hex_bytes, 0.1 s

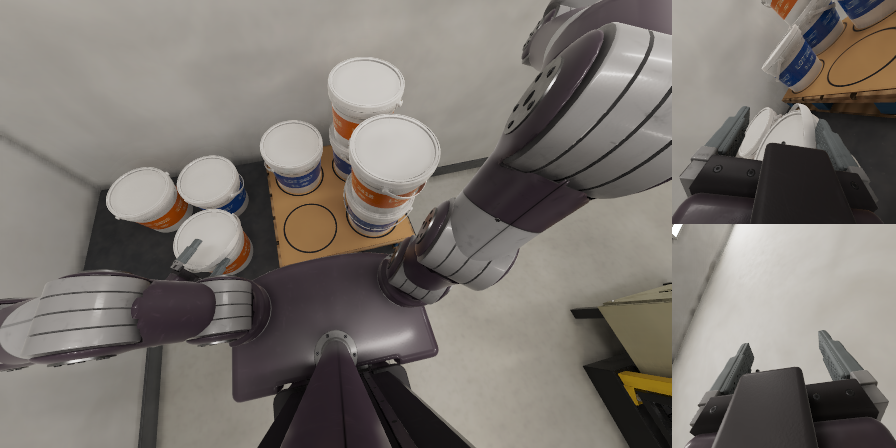R 397 48 514, 39 -61 69, 36 79 49, 94. L -369 644 189, 37 12 92, 44 85 -29, 94. Base. Camera 899, 0 92 40, 100 0 0

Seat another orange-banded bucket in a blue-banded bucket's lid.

8008008008008008000007E679D8027F17A972B142800800800
